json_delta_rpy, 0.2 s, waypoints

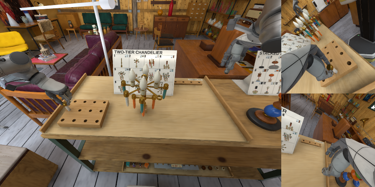R 562 -339 1113, 0 0 -100, 91 -42 0, 46, tips 13 19 134, 25 82 135, 7 82 135, -11 44 71. L 513 432 902, 0 0 -100, 0 100 0, 9, tips 16 -32 134, 17 -67 135, 7 -47 79, -11 -44 70. Base. Camera 138 4 1333, 74 3 -67, 4 -100 0

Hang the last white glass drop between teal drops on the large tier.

{"right": {"position": {"x": -0.2, "y": 0.0, "z": 0.2}, "rotation": {"roll": 0.1, "pitch": 0.0, "yaw": 0.0}, "thumb": {"thumb_x": 0.5, "thumb_y": -0.5, "thumb_z": 0.3}, "index": {"index_x": 0.0, "index_y": 0.1, "index_z": 0.0}, "ring": {"ring_x": 0.0, "ring_y": -0.4, "ring_z": -0.6}}, "left": {"position": {"x": 0.1, "y": 0.5, "z": 2.9}, "grip": 0.00, "thumb": {"thumb_x": 1.0, "thumb_y": -13.2, "thumb_z": -3.5}, "index": {"index_x": 1.9, "index_y": 13.9, "index_z": -3.5}, "middle": {"middle_x": 0.0, "middle_y": 0.1, "middle_z": -2.9}, "ring": {"ring_x": 0.0, "ring_y": 0.0, "ring_z": -3.0}}, "base": {"forward": 0.0, "left": 0.1, "turn_left": 0.0}}
